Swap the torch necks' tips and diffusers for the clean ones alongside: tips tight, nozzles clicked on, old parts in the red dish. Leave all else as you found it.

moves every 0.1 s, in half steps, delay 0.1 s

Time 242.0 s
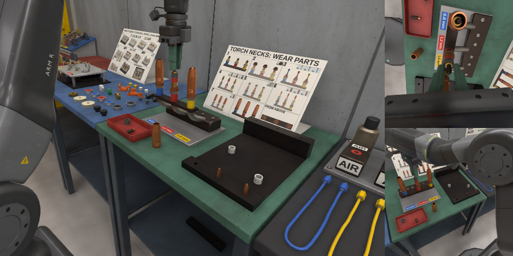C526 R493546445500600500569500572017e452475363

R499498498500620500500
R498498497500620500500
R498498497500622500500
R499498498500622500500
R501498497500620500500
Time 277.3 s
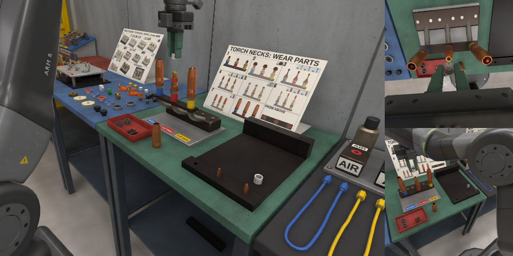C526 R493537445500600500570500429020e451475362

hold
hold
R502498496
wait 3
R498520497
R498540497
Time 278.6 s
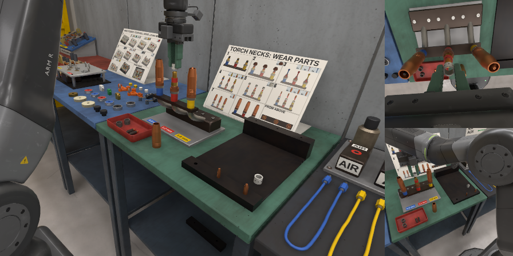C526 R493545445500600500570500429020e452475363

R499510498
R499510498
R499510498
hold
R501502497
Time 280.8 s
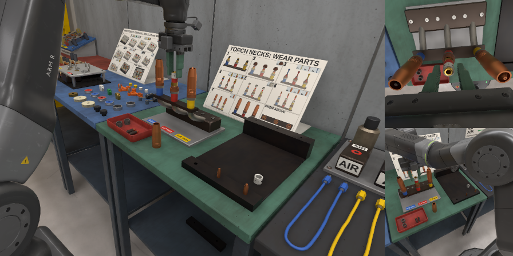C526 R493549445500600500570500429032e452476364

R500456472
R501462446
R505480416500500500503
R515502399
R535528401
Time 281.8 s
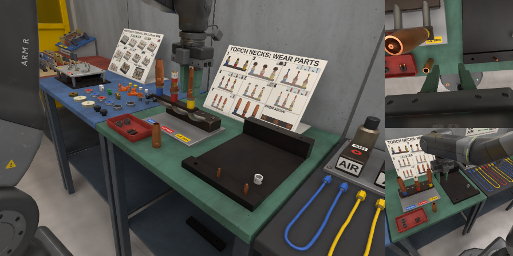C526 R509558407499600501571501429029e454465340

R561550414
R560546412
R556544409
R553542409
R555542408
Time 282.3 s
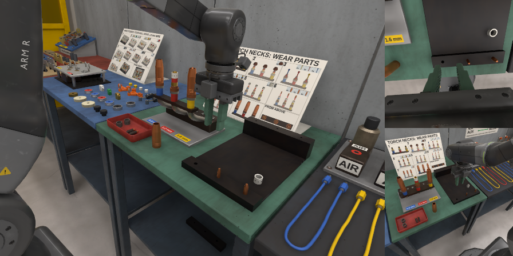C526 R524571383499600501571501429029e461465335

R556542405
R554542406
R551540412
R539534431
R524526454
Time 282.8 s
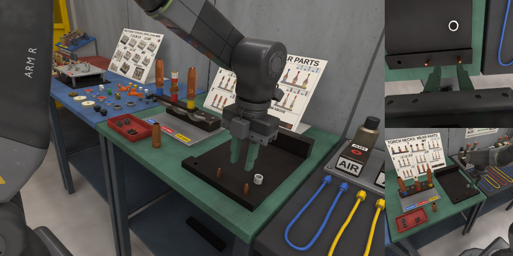C526 R538582360499600501571501429029e471467331

R509512476
R502502492
hold
hold
hold
hold
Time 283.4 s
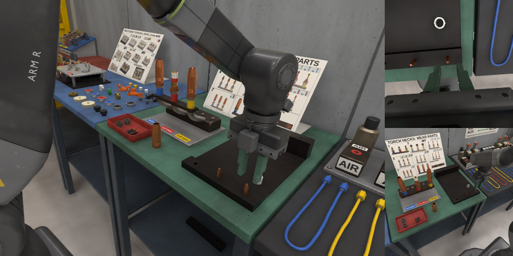C526 R539584357500600500571501429029e472467331

R497500502
hold
hold
hold
R499512503
R500528504
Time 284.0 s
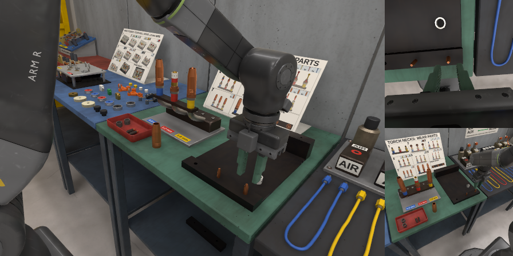C526 R539585357500600500571500429029e473468332

R499536503
R498536501
R497534499
R499528498
R499516498
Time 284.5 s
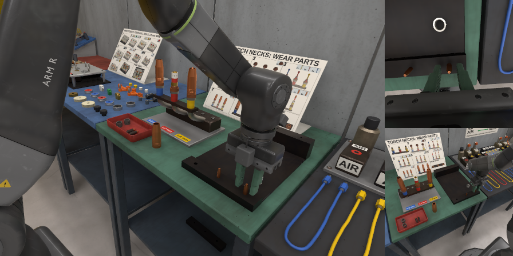C526 R539595358500600500571501429029e478471335

hold
hold
R497498499500500500471
hold
hold
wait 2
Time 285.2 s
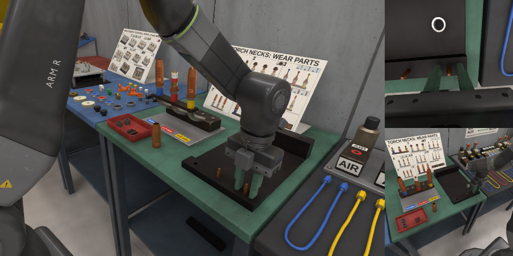C526 R539596358499600500571501429009e478471336

hold
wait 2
R497482499
R497466502
R488458519
R477458536
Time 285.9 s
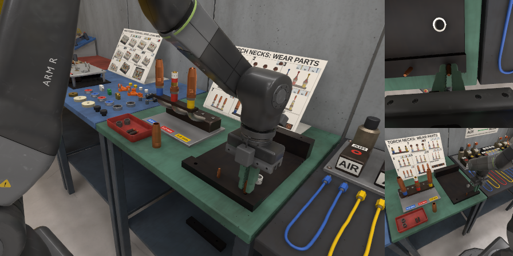C526 R539591359500600500571501429009e475469334

R467452559
R460446574500498500500
R452440581500496500500
R450440580500492500500
R450438580500488500500
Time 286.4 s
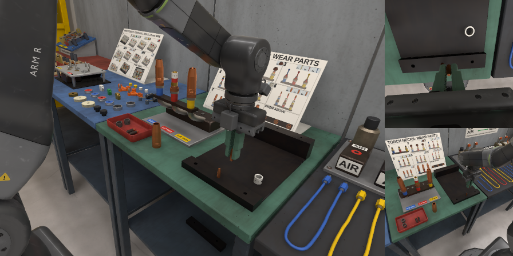C526 R529577377500600500572500431009e464466336

R452438581501486502500
R453436578501482502500
R453434574501480502500
R450430569500476500500
R448426565502472499500
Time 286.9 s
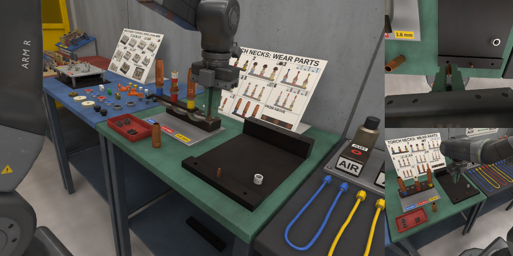C526 R516558400500600499584500445009e456465338

R446424562503468501500
R446424559501464502500
R449430564500456500500
R452440569500452500500
R458456580501460502500
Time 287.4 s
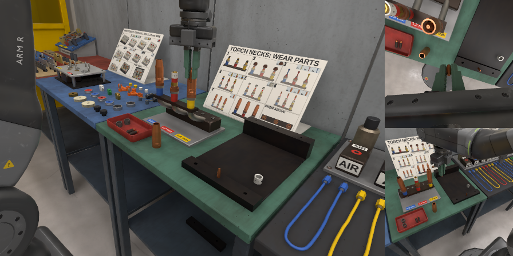C526 R502539418500600500598500479009e451465342

R465472590501470502500
R468486600500484500500
R470494599500494500500
R475502577
R483508550
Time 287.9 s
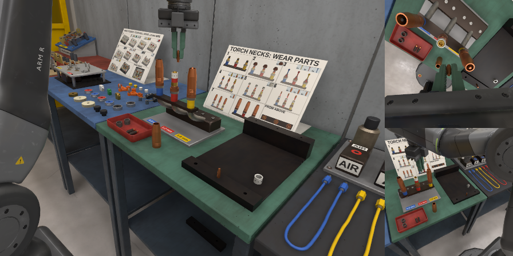C526 R494536441500600499600500494009e452474360

R491506521
R499502505
hold
R501498497
hold
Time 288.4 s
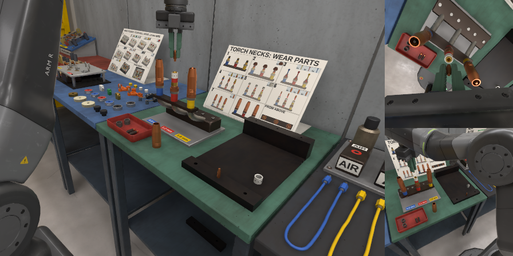C526 R493537446500600500600500493009e452475363

hold
R500498496
R501496495
hold
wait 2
R498516497
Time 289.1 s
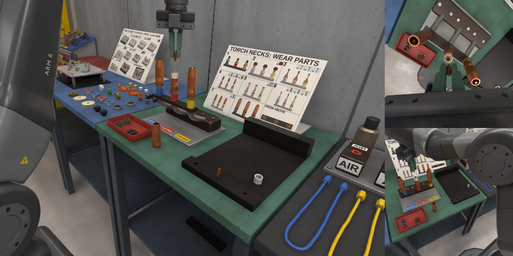C526 R493537445500600500600500493009e452475362

R498530497
R498528497
R499516498
R499510498
R499510498
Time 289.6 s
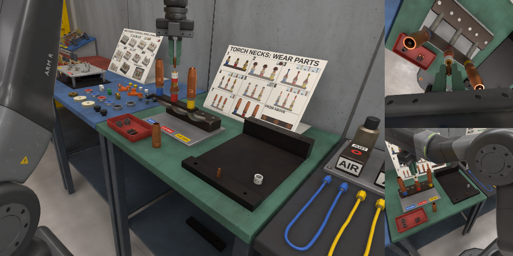C526 R493543445500600500600500493009e452475363

R501512497
R501510497
R501510497
R499508498
R499504498
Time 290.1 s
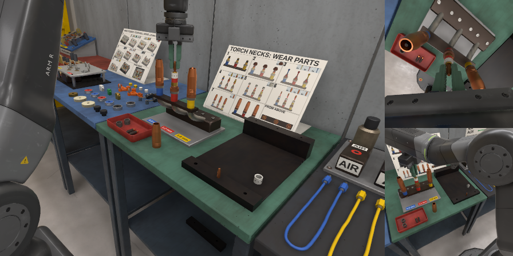C526 R493546445500600500600500493009e452475363

hold
hold
R500500496500550500500
R500502496500600500500
R500502496500620500500
R500502496500622500500
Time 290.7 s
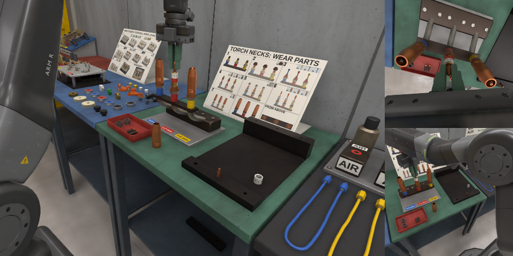C526 R493546446500600500573500432009e452475363

R500502496500622500500
R500502496500622500500
R500502496500622500500
R500502496500622500500
R500502496500622500500
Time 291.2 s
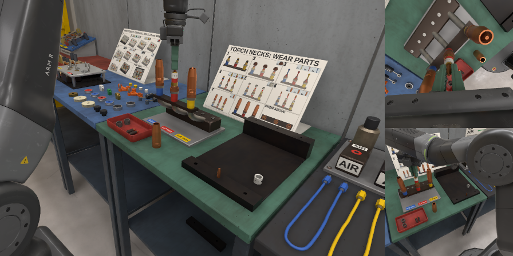C526 R493546446500600501470501405009e452475363

R500502496500622500500
R500502496500622500500
R500502496500622500500
R500502496500622500500
R500502496498614501500
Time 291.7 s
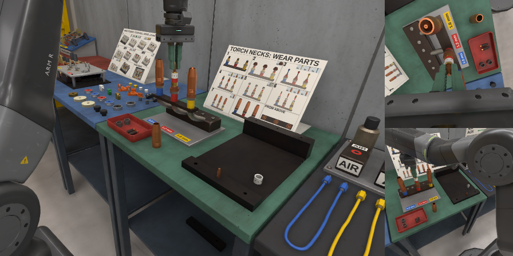C526 R493546446500600501403501474009e452475363

R500502496498572501500
R500502496500528500500
hold
hold
R500502496498500501515
R500502496500500500508
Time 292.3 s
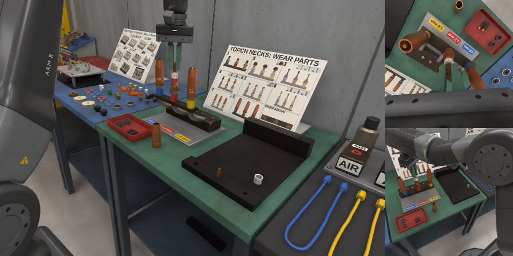C526 R493546446500600500400500507009e452475363

hold
hold
hold
hold
hold
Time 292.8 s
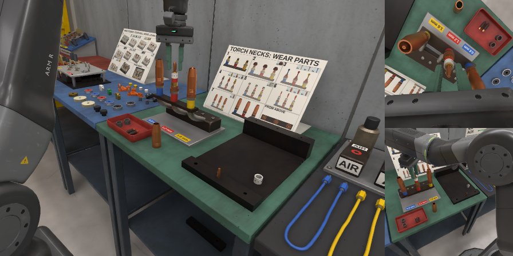C526 R493547445500600500400500507024e452475363

hold
R501498497500492500500
R499498498500450500500
R499498498500406500500
R499498498500384500500
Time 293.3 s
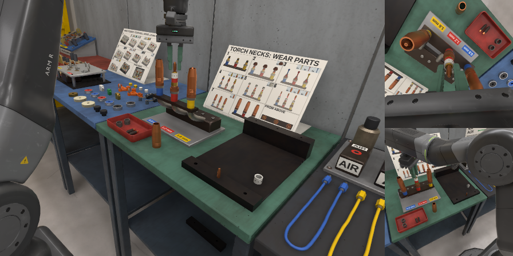C526 R493546445500600500402500482017e452475363

R501498497500380500500
R501498497500378500500
R501498497500378500500
R499498498500380500500
R499498498500380500500
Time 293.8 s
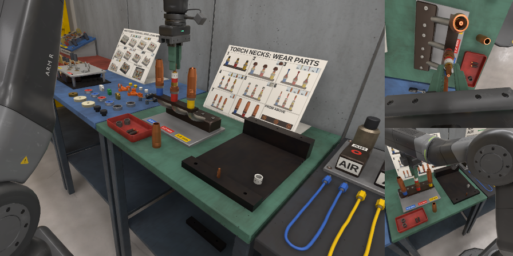C526 R493546446500600500484500401017e452475363

R499498498500378500500
R500498496500378500500
R500498496500380500500
R501498497500380500500
R501498497500380500500
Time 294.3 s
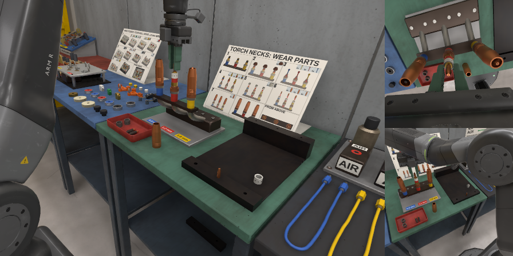C526 R493546445500600500575500434017e452475363

R501498497500378500500
R501498497500378500500
R501498497500380500500
R501498497500380500500
R499498498500378500500
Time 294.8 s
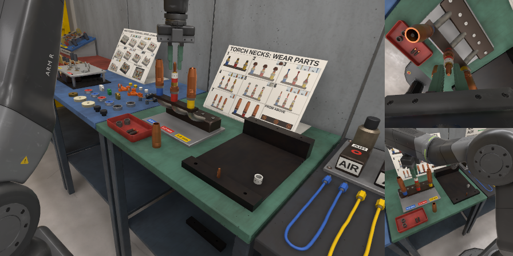C526 R493546445500600500587500549017e452475363

R499498498500378500500
R498498497500380500500
R498498497500380500500
R501498497502380499500
R501498497502378499500
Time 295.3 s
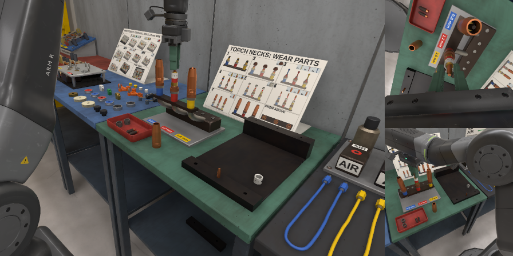C526 R493546445500600499505501600017e452475363

R501498497500378500500
R499496498500380500500
R501496497500388500483
R500498496500428500500
hold
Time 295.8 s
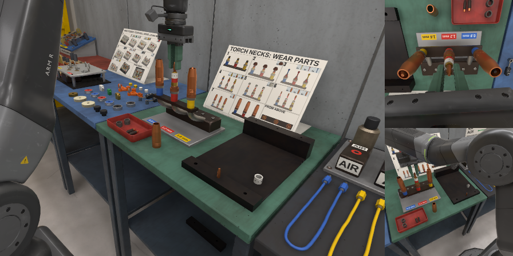C526 R493546445501600500414501551017e452475363

R499498498
R501498497500500500500
hold
R501498497500508500500
R501498497500550500500
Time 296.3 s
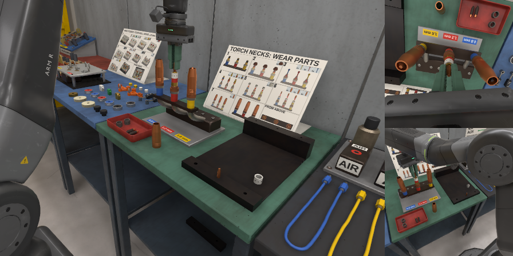C526 R493546445500600500414500551009e452475363

R502498499500596500500
R502498499500616500500
R502498496502620499500
R502498496502622499500
R502498496500622500500
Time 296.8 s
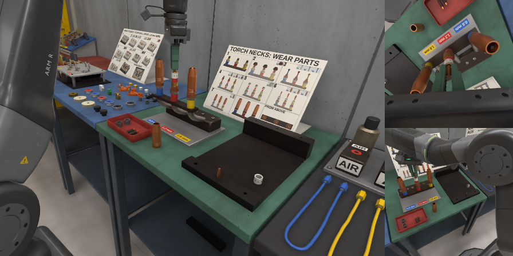C526 R493546445500600500508500600009e452475363

R502498496500622500500
R501498495500620500500
R501498495500620500500
R501498495498622501500
R503498494498622501500
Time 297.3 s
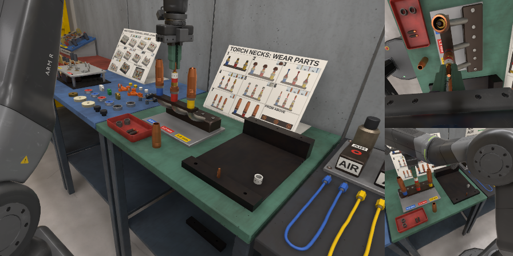C526 R493546446499600500593500536009e452475363

R503498494500622500500
R500498493499622498500
R500498493498622501500
R500498493498620501500
R499498494498620501500
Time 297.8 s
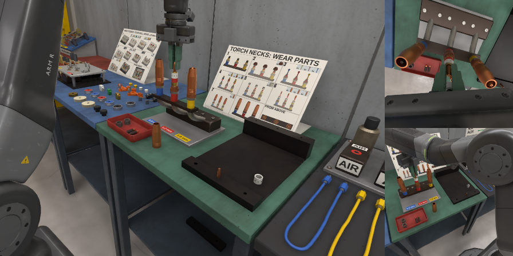C526 R493546446500600500580500440009e452475363

R499498494500622500500
R499498494500622500500
R497498495498620501500
R497498495500620500500
R497498495500622500500
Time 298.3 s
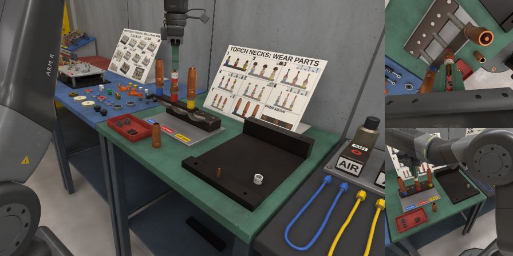C526 R493546446501600500481500402009e452475363

R497498495501622502500
R498498497500622500500
R498498497500620500500
R498498497500620500500
R498498497500612500500
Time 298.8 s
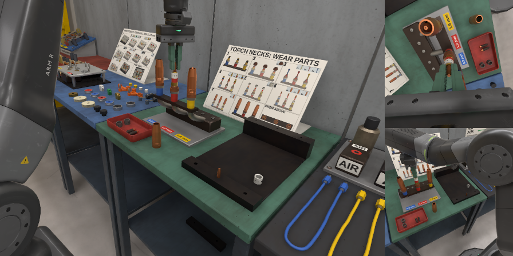C526 R493546445500600500403500475009e452475363

R499498498500572500500
hold
R499496498500504500500
hold
R499496498502500499515
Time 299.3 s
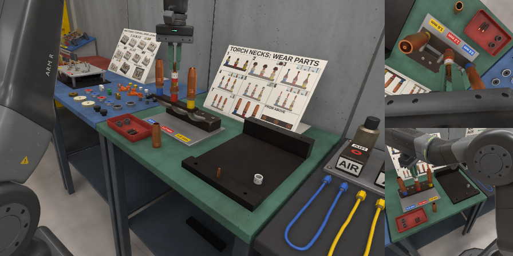C526 R493546445500600500400500507009e452475363

R499496498502500499508
hold
hold
hold
hold
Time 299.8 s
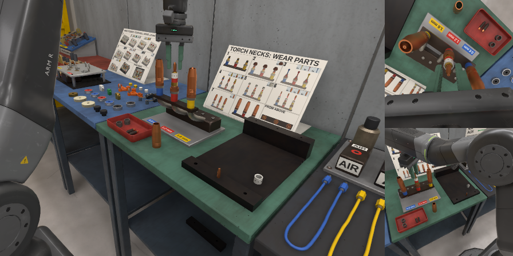C526 R493546445501600500400501507017e452475363

R501500497500492500500
R501500497500450500500
R501500497500406500500
R501498497500384500500
R501498497500380500500
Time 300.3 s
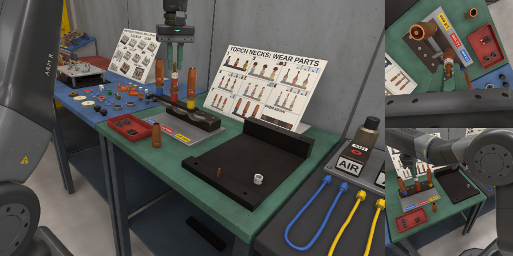C526 R493546445500600500419501442017e452475363

R500498496500378500500
R500498496500378500500
R499498498500380500500
R499498498498380501500
R499498498498378501500
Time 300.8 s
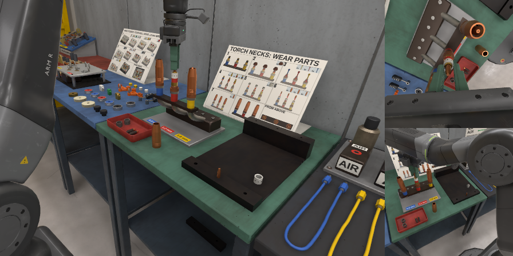C526 R493546445500600500506500400017e452475363

R501498497500378500500
R501498497500380500500
R501498497500380500500
R499498498500378500500
R499500498500378500500
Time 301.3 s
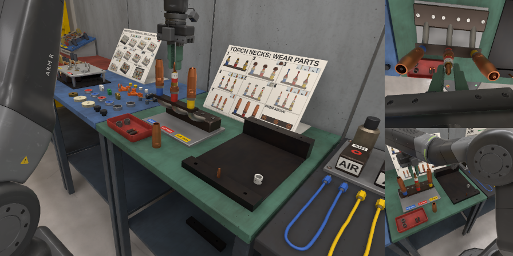C526 R493546445500600500593500463017e452475363

R501500497500380500500
R501500497500380500500
R498498497500378500500
R498498497500378500500
R499498498500380500500
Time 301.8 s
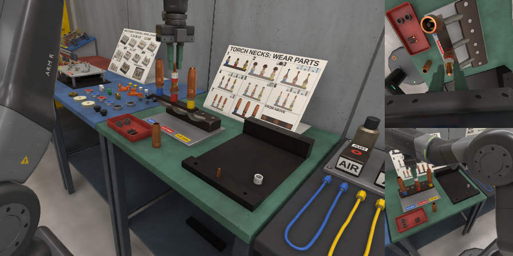C526 R493546445500600499574500568017e452475363

R502498499500380500500
R501498497500380500500
R501498497500378500500
R499498498500378500500
R499498498501380502500
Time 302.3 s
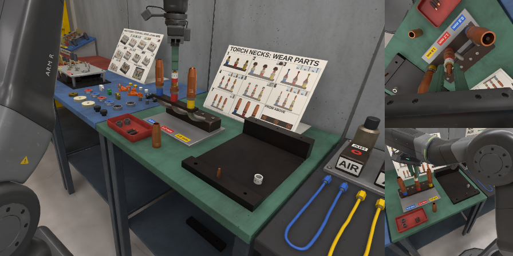C526 R493546445500600499471501596017e452476363

R500500496501380502500
R501498495500388500483
R501498497500428500500
hold
R499500498502496499500
